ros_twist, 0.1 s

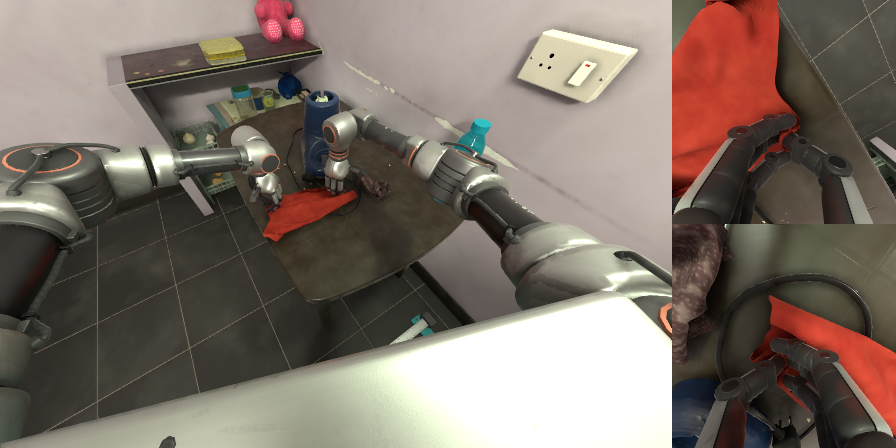R 686 -147 21, 1 0 -100, -79 62 -1, 0, tips 0 -7 144, 23 -5 144, 0 9 149, -23 -3 144. L 667 89 21, 0 -1 -100, 37 93 -1, 0, tips 0 6 144, 23 4 144, 0 -9 149, -23 6 144. Base. Head -12 53. Camera 121 -16 596, 58 -13 -80, -21 -98 0

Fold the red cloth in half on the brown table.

right_twist: {linear: {x: 0.000, y: 0.000, z: 0.000}, angular: {x: 0.00, y: 0.00, z: 0.00}}
right_gripper: {position: 0.000}
right_thumb: {thumb_x: 0.000, thumb_y: 0.000, thumb_z: 0.000}
right_index: {index_x: 0.000, index_y: 0.000, index_z: 0.000}
right_middle: {middle_x: 0.000, middle_y: 0.000, middle_z: 0.000}
right_ring: {ring_x: 0.000, ring_y: 0.000, ring_z: 0.000}
left_twist: {linear: {x: -0.001, y: -0.020, z: 0.000}, angular: {x: -0.02, y: -0.01, z: -0.08}}
left_gripper: {position: 0.000}
left_thumb: {thumb_x: 0.000, thumb_y: 0.000, thumb_z: 0.000}
left_index: {index_x: 0.000, index_y: 0.000, index_z: 0.000}
left_middle: {middle_x: 0.000, middle_y: 0.000, middle_z: 0.000}
left_ring: {ring_x: 0.000, ring_y: 0.000, ring_z: 0.000}
cmd_vel: {linear: {x: 0.000, y: 0.000}, angular: {z: 0.00}}
head: {pan: 0.00, tilt: 0.00}
